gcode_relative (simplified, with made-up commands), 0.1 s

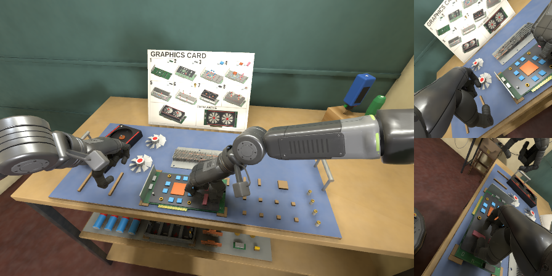R 423 70 31, -6 0 -100, 1 100 0, 10, tips 18 29 106, 18 63 108, 7 45 63, -10 42 57, -22 41 51. L 410 291 122, 0 0 -100, -99 13 0, 26, tips 16 -18 107, 16 -75 107, 6 -44 74, -10 -40 66, -21 -39 59. Base. Camera 146 15 515, 73 12 -68, 14 -99 -2

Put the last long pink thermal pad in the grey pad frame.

T1 G91 G1 X0.0 Y0.0 Z0.0 A0.0 B0.0 C0.0 S8.2
T1 M100 (middle) 0.0 0.6 1.9
T1 M100 (ring) 0.0 -1.1 3.5
T1 M100 (little) -1.0 0.8 -0.8
